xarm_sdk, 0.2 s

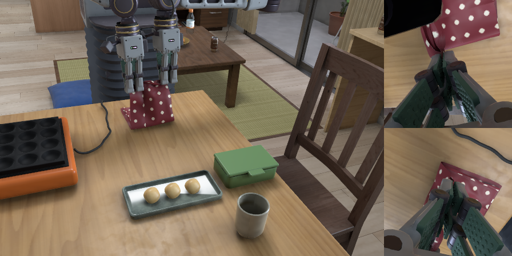R 505 -95 123, 17 3 -98, -98 -9 -17, 2. L 495 12 132, 17 2 -99, -98 -9 -17, 2. Camera 1435 -303 589, -77 33 -54, 36 93 5
right.set_servo_cartesian([504.6, -94.6, 123.1, -170.0, 1.1, -84.7])
right.set_gripper_position(13)
left.set_servo_cartesian([495.2, 12.2, 131.8, -170.3, 0.1, -84.9])
left.set_gripper_position(12)

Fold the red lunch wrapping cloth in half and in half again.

right.set_servo_cartesian([488.8, -96.0, 112.6, -165.2, 1.0, -84.6])
right.set_gripper_position(0)
left.set_servo_cartesian([475.2, 10.5, 124.4, -166.1, 0.1, -84.9])
left.set_gripper_position(10)
